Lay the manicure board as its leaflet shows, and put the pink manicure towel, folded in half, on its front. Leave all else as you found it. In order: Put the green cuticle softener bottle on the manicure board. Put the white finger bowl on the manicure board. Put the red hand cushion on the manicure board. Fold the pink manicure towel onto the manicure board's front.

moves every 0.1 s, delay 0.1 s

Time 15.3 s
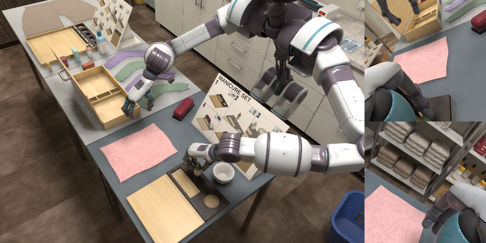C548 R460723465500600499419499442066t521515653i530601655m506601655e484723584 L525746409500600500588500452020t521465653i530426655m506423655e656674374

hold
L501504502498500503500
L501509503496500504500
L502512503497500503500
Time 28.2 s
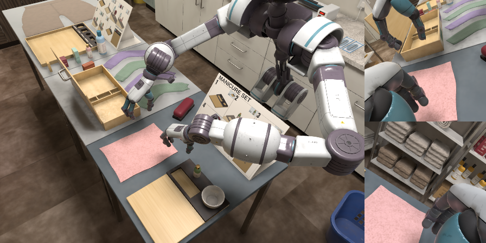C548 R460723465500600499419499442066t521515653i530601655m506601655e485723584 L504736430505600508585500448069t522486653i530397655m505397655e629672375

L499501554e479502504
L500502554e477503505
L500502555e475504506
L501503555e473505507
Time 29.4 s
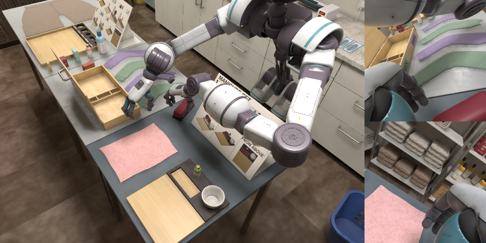C548 R460723465500600499419499442066t521515653i530601655m506601655e484723584 L505740496505600508585500448069t522486653i530397655m505397655e594679387

L499501506
hold
hold
L500510501
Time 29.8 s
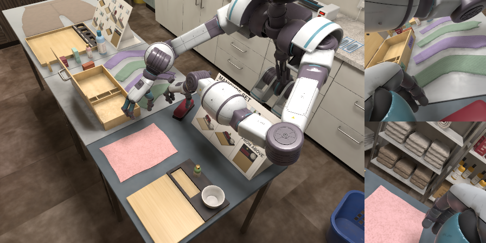C548 R460723465500600499419499442066t521515653i530601655m506601655e484723584 L504741500505600508585500448069t522486653i530397655m505397655e591681389

L500520503
L501527503
L501527503
L501527502e502514504
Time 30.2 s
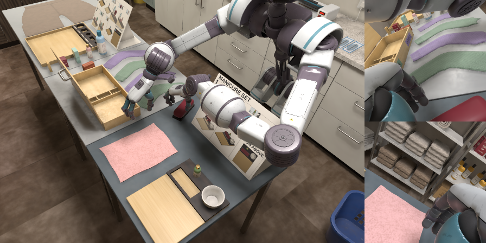C548 R460723465500600499419499442066t521515653i530601655m506601655e484723584 L504747501505599509585500448069t522486653i530397655m505397655e591685390

L502524502e502512503
L501514501e502507502
hold
hold
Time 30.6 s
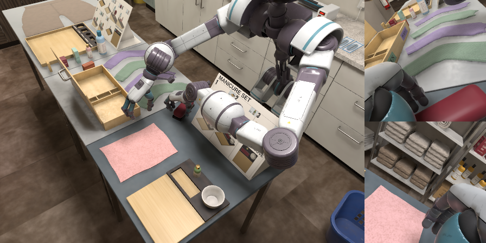C548 R460724465500600499419499442066t521515653i530601655m506601655e485723584 L505757502505599509585500448069t522486653i530397655m505397655e592690391

Lt500499500i500501500m500502500
Lt500495500i500505500m500506500
hold
Lt500496500i500505500m500506500
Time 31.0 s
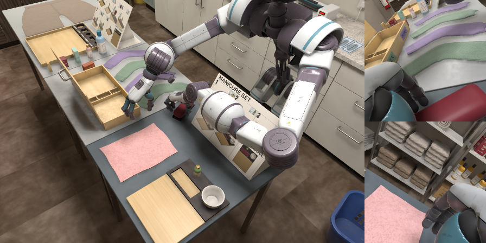C548 R460723465500600499419499442066t521515653i530601655m506601655e485722584 L505757502505600509585500448066t522485653i530399655m505400655e592690391

Lt500496500i500505500m500506500
Li500505500m500506500
Lt500496500i500506500m500506500
Lt499496500i500506500m500500499
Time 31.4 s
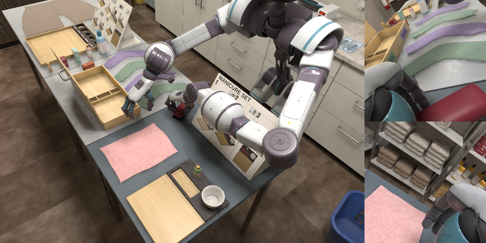C548 R460723465500600499419499442066t521515653i530601655m506601655e485722584 L505757502505600509585500448053t522480653i530406655m505407655e592690391

Lt499501500i500506500
Lt500493499i500505499m500504499
Lt501484498i500509498m501508499
Lt502477496i500513497m501509498
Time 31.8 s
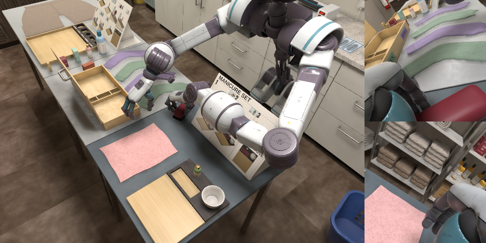C548 R460723465500600499419499442066t521515653i530601655m506601655e485722584 L505757502505600509585500448050t522479653i530410655m505409654e592690391

hold
Lt501478496i500514497m500509498
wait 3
L500489497500499500500
L500478492500497500500
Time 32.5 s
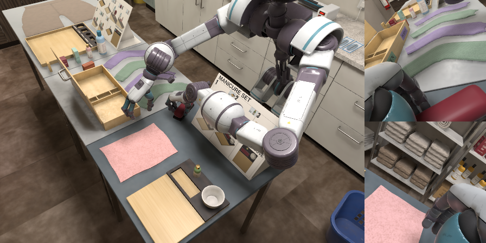C548 R460723465500600499419499442066t521515653i530601655m506601655e485722584 L505757502505600508585500448044t522476653i530412654m506412654e592690391

L501469478500494500500
L503469464500492500500e524478482
L503472453500490500500e532477480
L502476449501489500500e536480481
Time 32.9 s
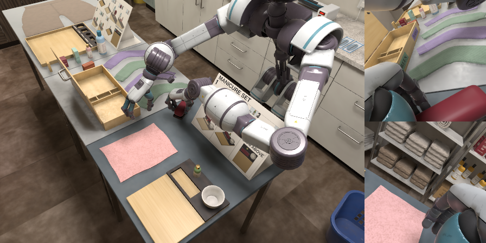C548 R460723465500600499419499442066t521515653i530601655m506601655e485723584 L505746494504600509589500454044t522476653i530412654m506412654e597684386

L502480446500488500500e538483484
L503484445500488499500e538486486
L502486445500487499500e537487488
L502489444500486499500e536488489
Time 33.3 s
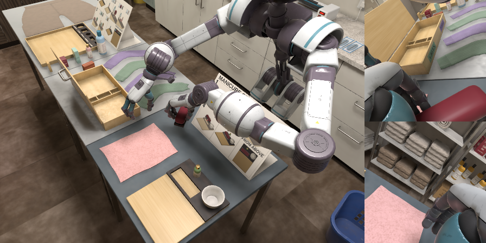C548 R460723465500600499419499442066t521515653i530601655m506601655e485722584 L506737472502600510595501469044t522476653i530412654m506412654e613677379

L503490444500486500500e536490491
L504492444500486500500e534492493
L504494444499485500500t502479496e531493495
L505496443499484500500e530494496
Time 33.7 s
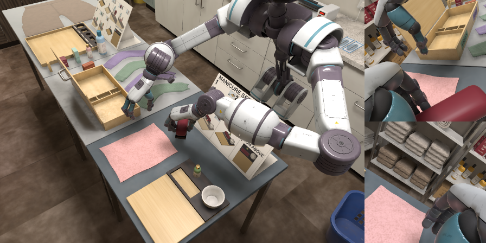C548 R460723465500600499419499442066t521515653i530601655m506601655e485723584 L506733449501599511599500489044t522476653i530412654m506412654e627673375

L505498443500484500500e529495497
L506500444500483500500e527497498
L507503444500482500500e526498499
L509506445499482500500e523500500
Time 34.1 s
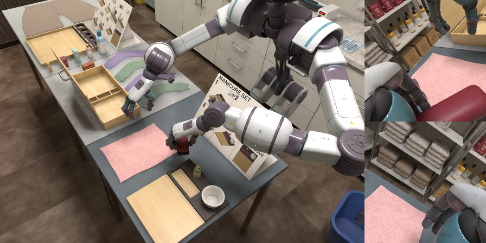C548 R460723465500600499419499442066t521515653i530601655m506601655e484723584 L508732425498599511599500512044t522476653i530412654m506412654e640671374

L510511446499481500500e521502501
L511515450499481500500e519504501
L513521455500481500500e516507502
L515527463500482500500e514509502
